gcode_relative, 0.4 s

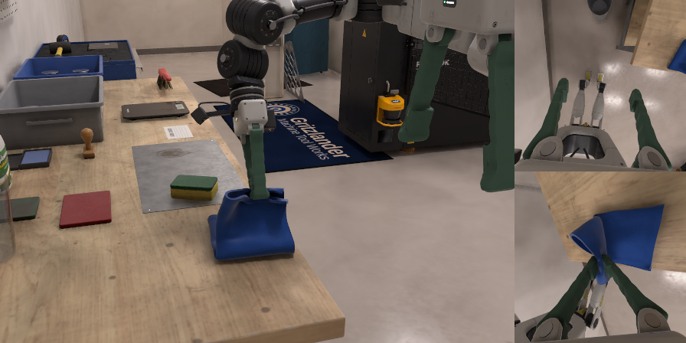R 512 -452 99, 3 52 -85, -5 -85 -52, 4. L 432 -33 316, 0 0 -100, 0 -100 0, 124. Camera 744 380 490, -25 -89 -37, -96 27 -1

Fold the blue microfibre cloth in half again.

T1 G91 G1 X-1.6 Y-17.0 Z-30.4 A-2.2 B0.1 C0.1 S0.0
